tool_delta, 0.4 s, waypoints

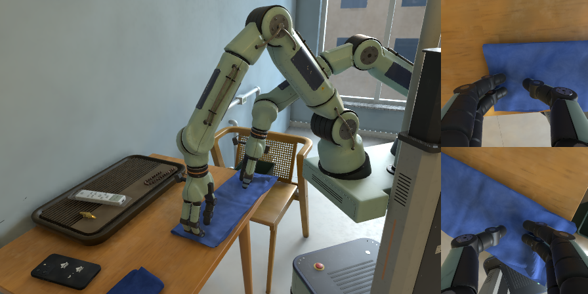R 73 602 1046, -24 97 -3, 12 6 99, 30, tips 0 -27 176, 15 26 178, -15 26 178. L -79 607 795, 0 100 0, 49 0 87, 31, tips 0 27 177, 15 -26 178, -15 -26 178. Camera 1384, -1 41 91, 100 4 0

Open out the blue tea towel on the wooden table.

R513535501499500497501t500500500i500500500m500500500 L517526501501500497501t500500499i500499500m500499501
